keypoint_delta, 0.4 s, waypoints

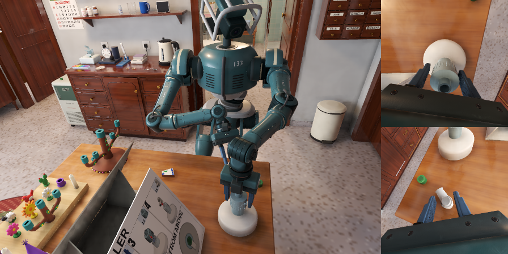R 123 654 724, 17 74 -65, -97 0 -26, 41. L 111 624 498, 0 100 0, 90 0 -44, 64. Base. Camera 723, -4 55 83, 100 7 0

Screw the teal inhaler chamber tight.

R498506500463499489541499511 L499500500512500558491500440 B500500500
